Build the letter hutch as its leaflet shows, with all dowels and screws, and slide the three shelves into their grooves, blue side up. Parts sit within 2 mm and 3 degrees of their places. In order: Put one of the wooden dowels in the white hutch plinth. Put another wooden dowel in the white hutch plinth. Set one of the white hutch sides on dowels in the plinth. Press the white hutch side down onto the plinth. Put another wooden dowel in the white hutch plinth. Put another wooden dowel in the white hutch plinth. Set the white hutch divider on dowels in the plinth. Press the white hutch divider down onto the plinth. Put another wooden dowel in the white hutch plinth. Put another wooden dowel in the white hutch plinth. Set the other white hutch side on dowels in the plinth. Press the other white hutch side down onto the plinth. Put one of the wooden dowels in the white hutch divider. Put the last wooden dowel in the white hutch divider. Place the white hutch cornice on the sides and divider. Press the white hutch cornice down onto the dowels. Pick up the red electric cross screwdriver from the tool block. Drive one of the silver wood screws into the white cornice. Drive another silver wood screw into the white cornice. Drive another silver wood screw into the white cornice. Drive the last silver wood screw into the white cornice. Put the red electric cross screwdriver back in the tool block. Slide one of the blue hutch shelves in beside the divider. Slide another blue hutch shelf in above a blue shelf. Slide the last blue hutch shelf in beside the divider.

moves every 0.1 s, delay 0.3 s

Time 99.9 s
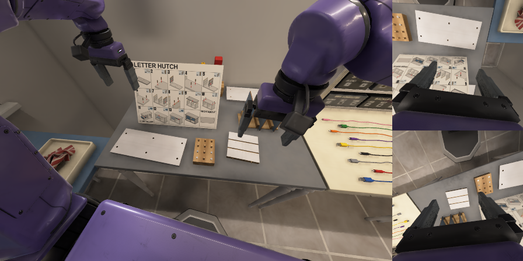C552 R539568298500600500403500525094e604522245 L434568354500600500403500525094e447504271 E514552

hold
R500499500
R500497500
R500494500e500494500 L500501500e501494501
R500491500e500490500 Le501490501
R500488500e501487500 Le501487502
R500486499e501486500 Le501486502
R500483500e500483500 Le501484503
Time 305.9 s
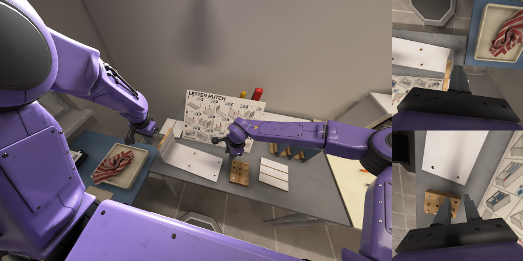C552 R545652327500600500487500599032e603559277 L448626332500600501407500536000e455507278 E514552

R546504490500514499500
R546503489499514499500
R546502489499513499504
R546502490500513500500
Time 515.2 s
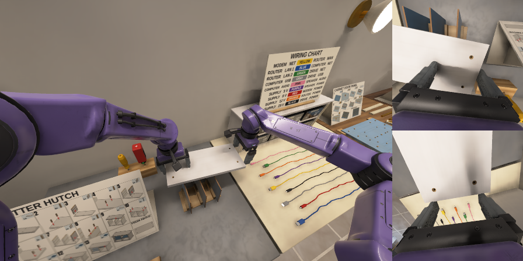C542 R552627348499600500475500597094e614572286 L478625329510599502404510475094e450516268 E495542

R494497497 B489501422
L507498501 B489501423
B489501426
R493498497 B490501432
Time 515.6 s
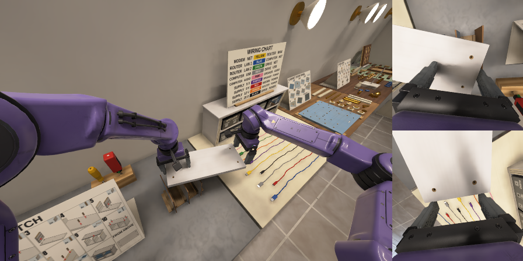C542 R552627348499600500475500597094e612572289 L478625329510599502404510475094e449516268 E495542

B491501440
B493500450
R492498498 L505498502 B495500461
R491498499 B496500473
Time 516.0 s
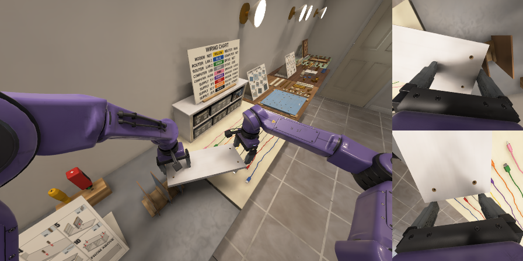C542 R552627348499600500475500597094e614572286 L478625329510599502404510475094e450516268 E495542

B498500485
R491498499 L504498502 B496500496
R491498498 B487500500
B474500501
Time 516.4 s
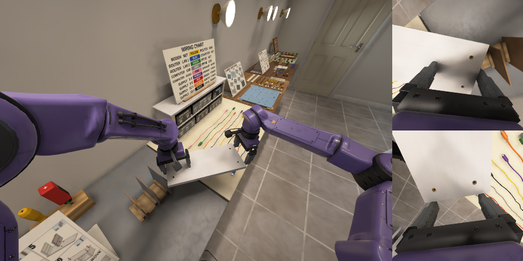C542 R552627348499600500475500597094e612572289 L478625329510599502404510475094e449516268 E495542

L507496497 B461500500
B450500500
B442500499
B438500499
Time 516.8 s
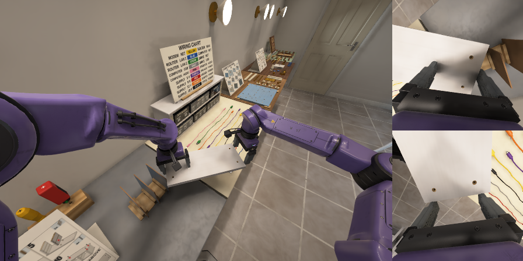C542 R552628347499600499475501597094e612572287 L478626328510599501404510475094e449516266 E495542

B436500499
B437500500
B440500500
B447500499
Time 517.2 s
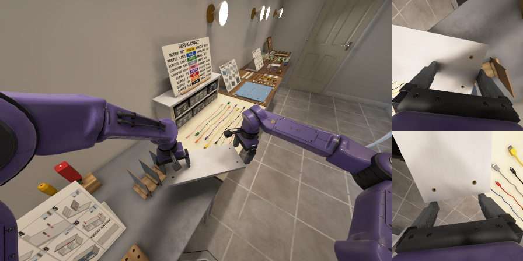C542 R552627348499600500475500597094e612572290 L478625329510599502404510475094e449516268 E495542

B456500499
B468500500
B481500500
hold
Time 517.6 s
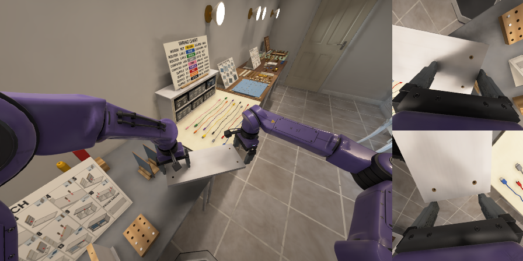C542 R552627349499600500475500597094e612572288 L478625329510599503404511475094e449516267 E495542

B500500501
B501500504
B500500507
B499500510
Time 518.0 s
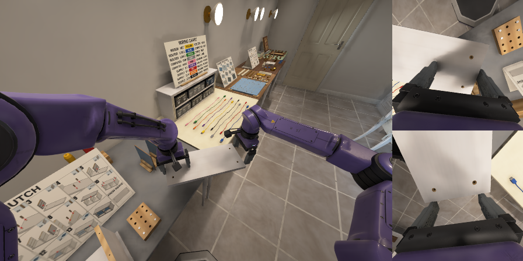C542 R552627349499600500475499597094e612572290 L478625329510599503404511475094e449516269 E495542

B499500512
B498500513
B498500514
B498500516
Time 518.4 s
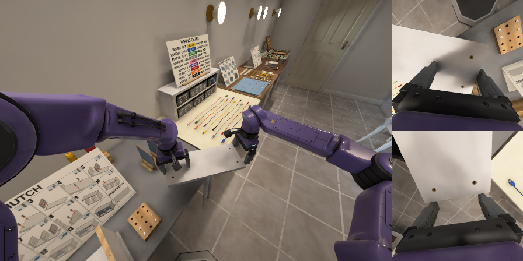C542 R552627348499600500475500597094e612572290 L478625329510599502404510475094e449516268 E495542

B499500517
B498500518
B498500517
B498500517
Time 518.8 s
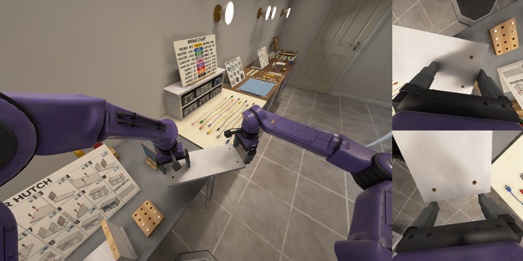C542 R552627348499600500475500597094e612572290 L478625329510599502404510475094e449516267 E495542

B498500517
B498500516
B498500514
B499500513
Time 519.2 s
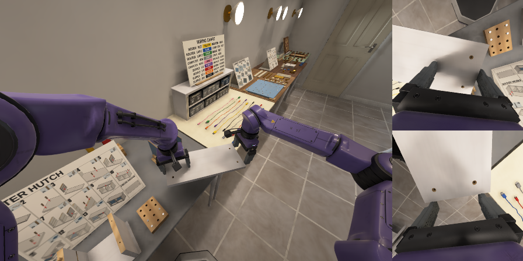C542 R552627348499600500475500597094e612572290 L478625329510599502404510475094e449516267 E495542

B499500511
B499500509
B499500507
hold
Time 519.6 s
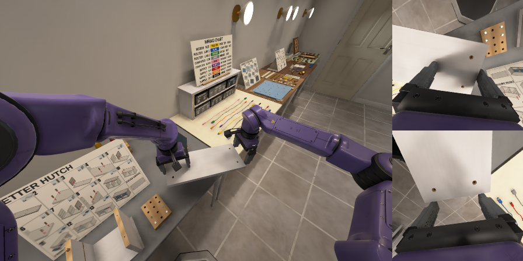C542 R552627348499600500475500597094e612572290 L478625329510599502404510475094e449516268 E495542

B500500502
B499500507
B498500518
B497500531
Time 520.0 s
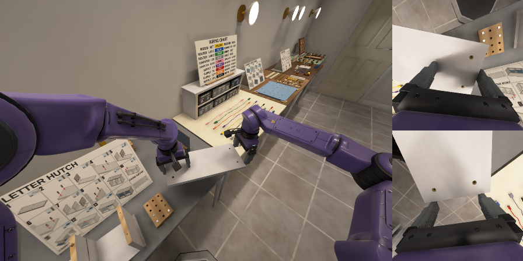C542 R552627348499600500475500597094e612572289 L478625329510599502404510475094e449516268 E495542

R491497498 B495500543
L504498501 B494500554
B493500563
R492498497 B492500570
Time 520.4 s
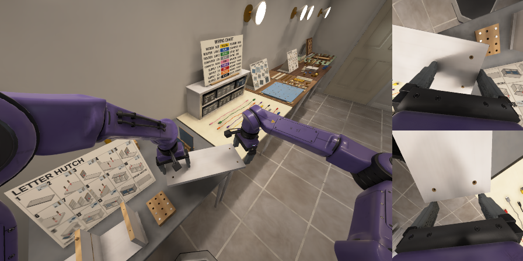C542 R552627348499600500475500597094e610572291 L478625329510599502404510475094e448516266 E495542

R492498498 B491500576
L506497500 B491499579
B491499579
B491499577
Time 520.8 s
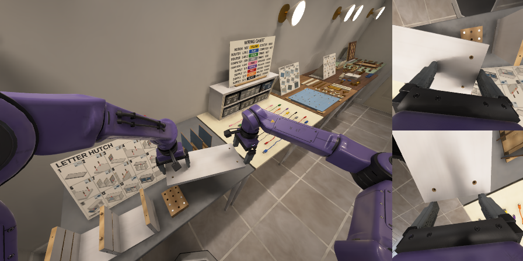C542 R552627348499600500475500597094e610572292 L478625329510599502404510475094e447516266 E495542

B492500573
B492500567
L508498501 B493500558
R495498497 B494500548
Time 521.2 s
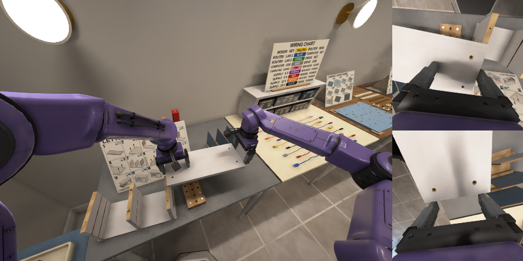C542 R552627349499600500475500597094e610572292 L478625328510599502404510475094e448516266 E495542

L508498501 B496500537
B497500525
L509498502 B499500512
R496498497
